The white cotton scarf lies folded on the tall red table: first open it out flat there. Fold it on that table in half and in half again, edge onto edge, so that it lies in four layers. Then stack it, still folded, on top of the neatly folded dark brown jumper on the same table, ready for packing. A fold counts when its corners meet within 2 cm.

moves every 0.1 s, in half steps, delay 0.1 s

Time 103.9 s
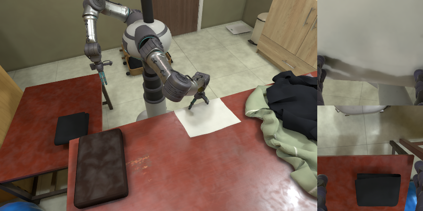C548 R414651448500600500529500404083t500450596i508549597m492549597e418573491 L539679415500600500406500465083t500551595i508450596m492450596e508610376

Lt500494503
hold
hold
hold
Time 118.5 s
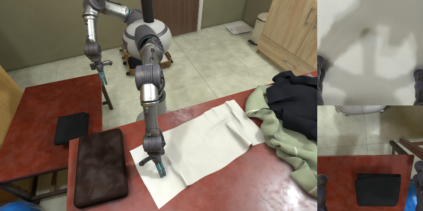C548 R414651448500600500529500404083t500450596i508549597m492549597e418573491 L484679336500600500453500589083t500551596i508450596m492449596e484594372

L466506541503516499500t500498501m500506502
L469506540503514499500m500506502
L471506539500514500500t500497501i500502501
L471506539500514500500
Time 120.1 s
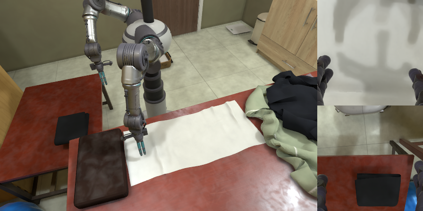C548 R414651448500600500529500404083t500450596i508549597m492549597e418573491 L467669356500600500472500596073t500543597i508458597m492459597e472575381

L468496531500472500500t500492499i500511499m500510499
L467502533500470500500t500493500i500511500m500510500
L467502533500468500500t500494500i500511500m500511500
L467502533500468500500t500494500i500512500m500512500
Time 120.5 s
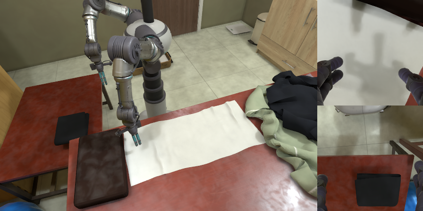C548 R414651448500600500529500404083t500450596i508549597m492549597e418573491 L461668363500600500452500588051t500533596i508471596m492470597e465574385

L466502535500470500500t500494500i500505500m500507500
L465502534500470500500t500493500i500505500m500505500
L465504532500468500500t500492500i500503500m500504500
L467504533500468500500t500495500i500503500m500503500
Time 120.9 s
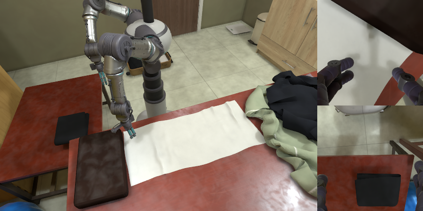C548 R414651448500600500529500404083t500450596i508549597m492549597e418573491 L453668370500600500433500574035t500526596i508479597m492479597e457573389

L470502532500472500500t500495500
L480500521500482500500t500492499i500506499m500506499
Lt500477491i500518494m500518494
L500500500t500499500i500500501m500499500
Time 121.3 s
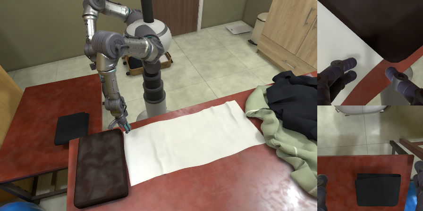C548 R414651448500600500529500404083t500450596i508549597m492549597e418573491 L448669375501600500421501562023t500518596i508484596m492484596e453573392

Li500495501m500495501
hold
hold
L503508499t500503500i500497500m500497500
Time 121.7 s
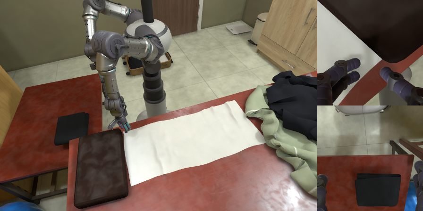C548 R414651448500600500529500404083t500450596i508549597m492549597e418573491 L448669375501600500421500562023t500518596i508483596m492483596e453573392

L506518500t500503500i500498500m500497500
L506524500
L506522500
L506522500
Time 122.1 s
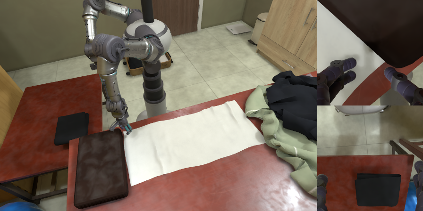C548 R414651448500600500529500404083t500450596i508549597m492549597e418573491 L449673375501600500421500562029t500521596i508481596m492480596e454577389

L506520500
L504512499
L503504499
hold
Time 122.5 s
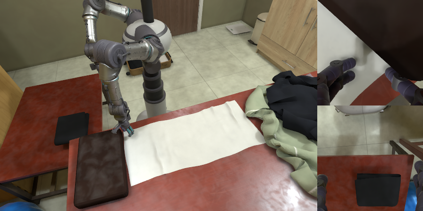C548 R414651448500600500529500404083t500450596i508549597m492549597e418573491 L450676375501600500421500562029t500521596i508481596m492480596e454579387

L500500500
hold
L501506498
L501512496
L501514496
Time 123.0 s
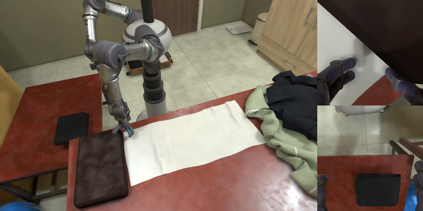C548 R414651448500600500529500404083t500450596i508549597m492549597e418573491 L450677374501600500421500562029t500521596i508481596m492480596e454581386

L501512498
L500506500
Li500499501
Lt500496500i500502500m500502500
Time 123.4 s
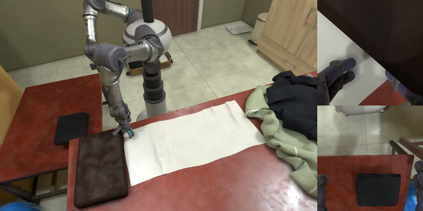C548 R414651448500600500529500404083t500450596i508549597m492549597e418573491 L450679374500600500421500562029t500521595i508480596m492480596e454582386

Lt500491498i500507499m500507499
Lt500486496i500511498m500511498
Lm500510498
Lt500492498i500508499m500508499
Lt500495499i500506499m500506499
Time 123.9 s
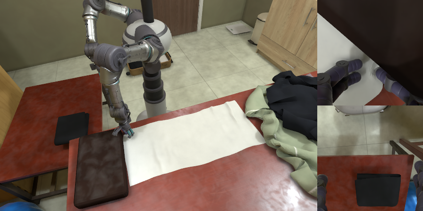C548 R414651448500600500529500404083t500450596i508549597m492549597e418573491 L450679374501600500421501562008t500508592i508490594m492489594e454582386

hold
Lt500497500i500504500m500504500
hold
Lt500497500i500503500m500503500
Li500504500m500504500
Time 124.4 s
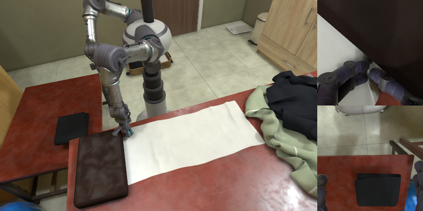C548 R414651448500600500529500404083t500450596i508549597m492549597e418573491 L450679374501600500421500562000t500505592i508494594m492494594e454582386

L514492496500498500500t500496499
L539476486500494500500i500504499
L559464478499492502500t500495498i500505498m500505498
L567462477499490502500
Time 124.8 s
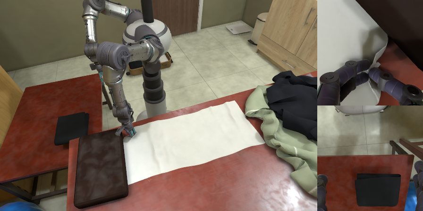C548 R414651448500600500529500404083t500450596i508549597m492549597e418573491 L457675371500600500419500559000t500504593i508495595m492494595e461578384

L569468478500490500500m500505498
L570474476501488498500
L574482477501486498500
L576492478500486500500t500495498
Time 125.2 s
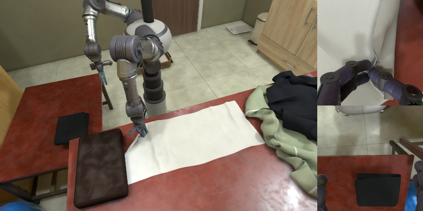C548 R414651448500600500529500404083t500450596i508549597m492549597e418573491 L473669366500600500414500551000t500504593i508495595m492495595e472573383

L576498478500486500500
L576500478500486500500
L577500481500486500500i500505498
L576500482500484500500
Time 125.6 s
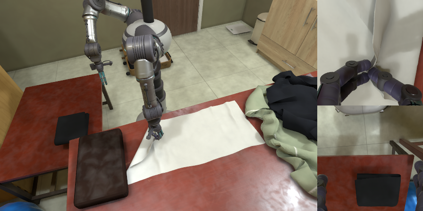C548 R414651448500600500529500404083t500450596i508549597m492549597e418573491 L489669361500600500409500542000t500504593i508495595m492495595e485574380

L577502485500480500500
L577502487501476498500m500505498
L579502488501474498500e525516496
L578502489498474499500e517520493
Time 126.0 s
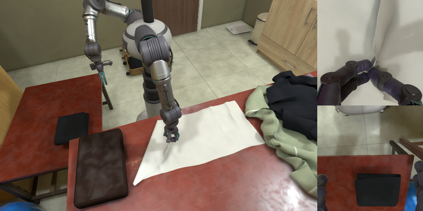C548 R414651448500600500529500404083t500450596i508549597m492549597e418573491 L506669358500600501403500526000t500504593i508495595m492495595e493577379

L577502491498474499500e516524491
L579502494500474500500e515528488
L579502498500474500500e513532488
L578502507500470500500e511536487
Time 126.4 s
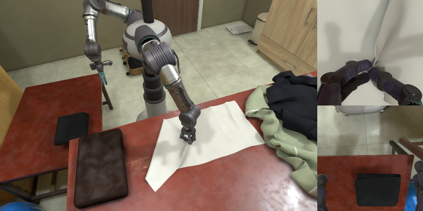C548 R414651448500600500529500404083t500450596i508549597m492549597e418573491 L523670357500600500400500506000t500504593i508495595m492495595e496583377

L576504514500468500500e511540487
L576504518501466498500e513544488
L574504524501466498500e514548490
L572502532498466499500e518554491
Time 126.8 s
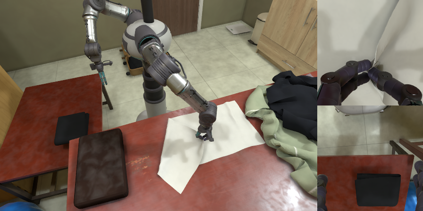C548 R414651448500600500529500404083t500450596i508549597m492549597e418573491 L539671360500600501402500481000t500504593i508496595m492496595e499592374

L567502539498468499500e521554495
L564500546500470500500
L560500551500470500500
L557500556500470500500
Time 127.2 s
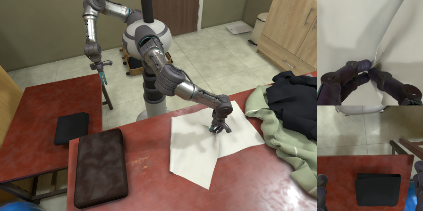C548 R414651448500600500529500404083t500450596i508549597m492549597e418573491 L553671370500600500409500459000t500504593i508496595m492496595e504603374

L553500559500470500500
L551500560500470500500
L548502564500472500500
L544502567500476500500
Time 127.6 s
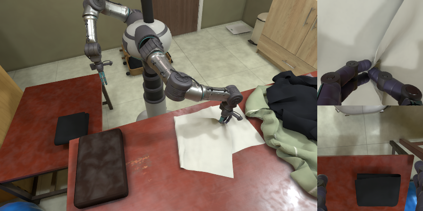C548 R414651448500600500529500404083t500450596i508549597m492549597e418573491 L565671383500600500420500440000t500504593i508496595m492496595e512612378

L539502569500478500500
L537504570501478498500
L534504571501478498500
L534504571500478500500
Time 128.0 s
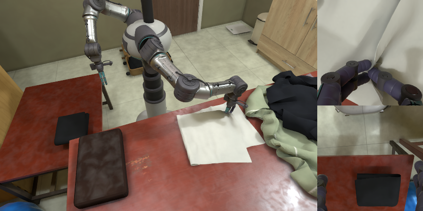C548 R414651448500600500529500404083t500450596i508549597m492549597e418573491 L573672398500600500431500428000t500504593i508496595m492496595e520619384

L532504564500480500500
L531506556500482500500
L529506549500486500500
L529506544500488500500
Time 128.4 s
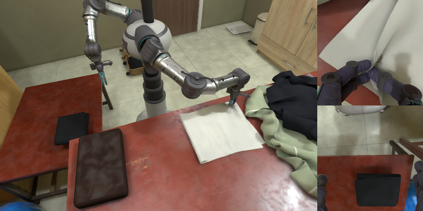C548 R414651448500600500529500404083t500450596i508549597m492549597e418573491 L580673410500600500441500419000t500504593i508496595m492496595e528623392

L522506533500490500500
L511504517
hold
hold
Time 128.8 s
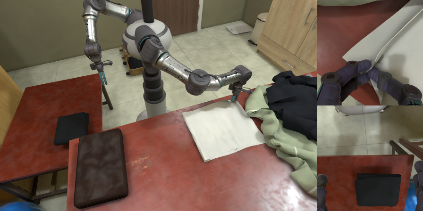C548 R414651448500600500529500404083t500450596i508549597m492549597e418573491 L583674415500600500445500416000t500504593i508496595m492496595e531624396

hold
L499508491500496500500
L500516483500492500500
L500514487
hold
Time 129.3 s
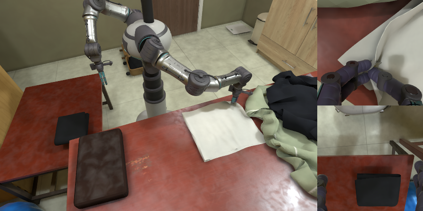C548 R414651448500600500529500404083t500450596i508549597m492549597e418573491 L583676412500600500448500415000t500504593i508496595m492496595e530625396

L500500500
hold
Lt500495498
Lt500499500i500501500m500501500
Lt500507502i500494501m500494501
Lt500512503i500490502m500490502
Lt500512502i500490501m500490501
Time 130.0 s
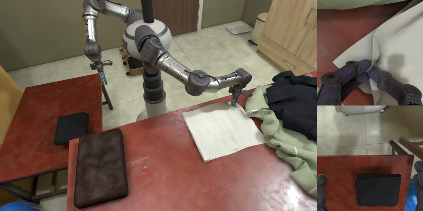C548 R414651448500600500529500404083t500450596i508549597m492549597e418573491 L583677412500600500448500415002t500506594i508493596m492493596e530625396

Li500493501
Lt500503500
hold
L501496503
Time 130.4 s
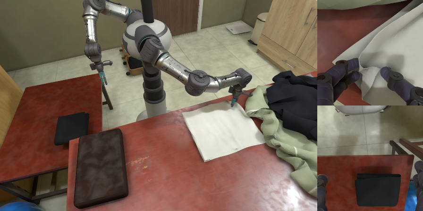C548 R414651448500600500529500404083t500450596i508549597m492549597e418573491 L583677412500600500448500415020t500516596i508485597m492485597e530625396

L507484511500496500500
L510470519500494500500t500499500i500502500m500501500
L504456508500494500500t500497499i500503499m500502499
L494448487500494500500t500493498i500506498m500505499e491484482
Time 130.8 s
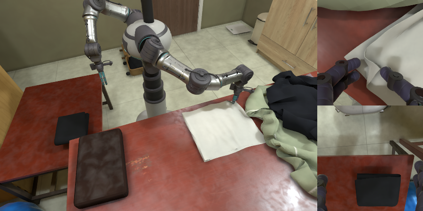C548 R415651448500600500529500404083t500450596i508549597m492549597e418573491 L584671415500600500451500413018t500515596i508486597m492485596e532622397

L481464464t500501500i500501500m500499500
L473486450t500498500i500502500m500502500
L480498465t500502501i500498501m500499501
L494500487
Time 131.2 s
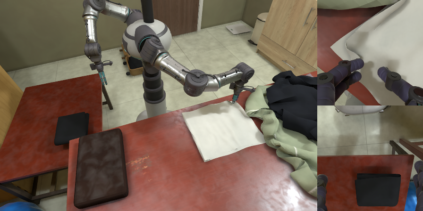C548 R414651448500600500529500404083t500450596i508549597m492549597e418573491 L580666407500600500452500412014t500513595i508489596m492487596e527620390

hold
hold
L501514490510494495500
L503530480518488491500
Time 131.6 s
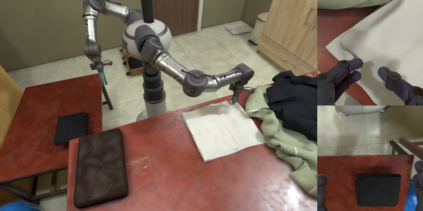C548 R414651448500600500529500404083t500450596i508549597m492549597e418573491 L580667406501600503454503411015t500514596i508487597m492486597e526620389

L502544484513492494500
L500552494505498498500
L500544500
L499526502
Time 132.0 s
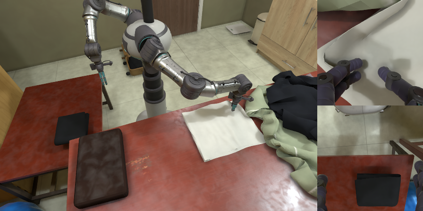C548 R414651448500600500529500404083t500450596i508549597m492549597e418573491 L580677404504600509457510410016t500514596i508487597m492486597e525623389

L500512500
hold
Lt500501501
hold
Lt500504501i500497500m500498500
L502504505497500501500t500507502i500496500m500497500
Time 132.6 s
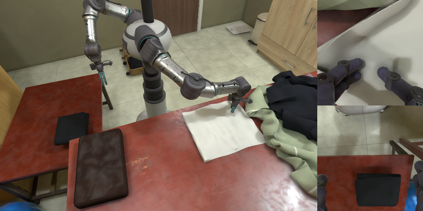C548 R414651448500600500529500404083t500450596i508549597m492549597e418573491 L580678404504600509457510410015t500513595i508487597m492486597e525623390

L504504508t500506502i500498500m500498500
L503504510497500501500t500509502i500496500m500496500
L503504510497500503500t500506501i500498500m500498500
L503504510t500509501i500495500m500495500
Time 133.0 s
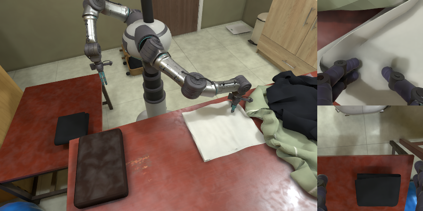C548 R414651448500600500529500404083t500450596i508549597m492549597e418573491 L581678405503600506457507410025t500519596i508483597m492483597e527623391

L504504508497500501500t500506501i500498500m500498500
L504504508t500508500i500495500m500496500
L503504510497500501500t500506500i500498500m500498500
L503504510t500508500i500495500m500495500
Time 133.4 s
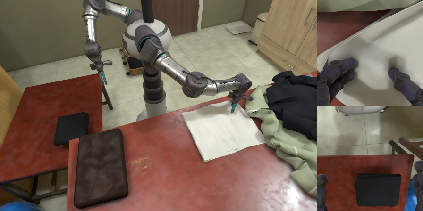C548 R414651448500600500529500404083t500450596i508549597m492549597e418573491 L582678407502600504457505410035t500526596i508479597m492479597e528624393

L504504508i500497500m500497500
L504504508t500507500i500494500m500494500
L504504508t500505500i500496500m500496500
L504504508499500502500t500506499i500494500m500494500
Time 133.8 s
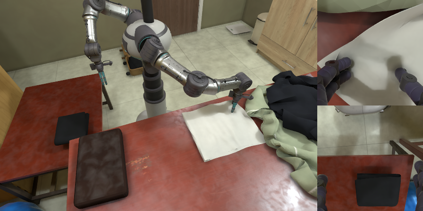C548 R414651448500600500529500404083t500450596i508549597m492549597e418573491 L583678409502600504457504410047t500533596i508474597m492474597e529624394

L502504507t500504500i500496500m500496500
L504502508t500506500i500494500m500494500
L504502508500500500500t500502500i500497500m500496500
L504502508t500504500i500495500m500493500
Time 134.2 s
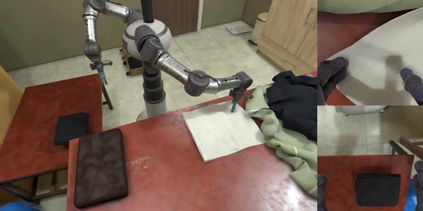C548 R414651448500600500529500404083t500450596i508549597m492549597e418573491 L583678410501600503457503410058t500538595i508469597m492470597e530624396

L504502508t500506500i500493500m500490500
L502502507500500500500t500509500i500488500m500485499
Lt500511499i500488500m500482498
Lt500510498m500490499
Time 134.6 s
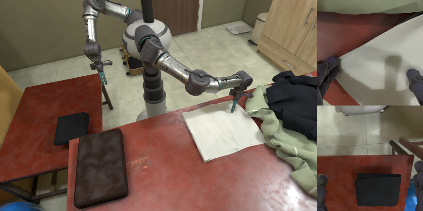C548 R414651448500600500529500404083t500450596i508549597m492549597e418573491 L584678411501600503457503410078t500547595i508459597m492456597e531624396

Lt500505499m500498500
L500500500t500501500m500503501
Lt500499501
Lt500498501
L499484497t500497501
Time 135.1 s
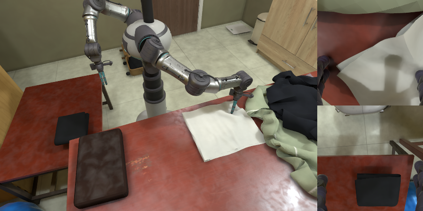C548 R414651448500600500529500404083t500450596i508549597m492549597e418573491 L584678411501600503457503410083t500552594i508455597m492454597e531624396

L496444494t500496501
L483422481t500496501
L460442452497500501500t500497501
L441474426
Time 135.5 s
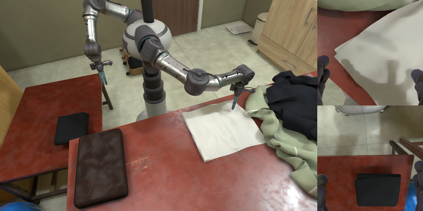C548 R414651448500600500529500404083t500450596i508549597m492549597e418573491 L579666406501600502457502410081t500547596i508455597m492454597e526618389

L432490417497500501500
L440494430497500501500
L468496463497500501500
hold
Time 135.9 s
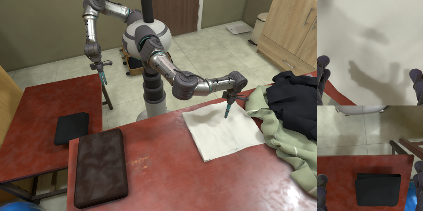C548 R414651448500600500529500404083t500450596i508549597m492549597e418573491 L568665392500600500457500410081t500546596i508455597m492454597e515612379

hold
L500500500
L487502489
L456506463
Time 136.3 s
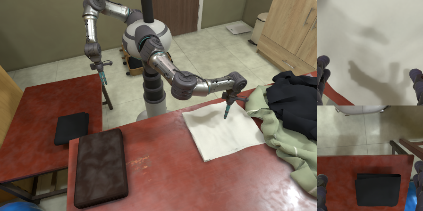C548 R414651448500600500529500404083t500450596i508549597m492549597e418573491 L567665391500600500457500410081t500546596i508455597m492454597e514611379

L430512441
L421520436
L434532447
L462548470
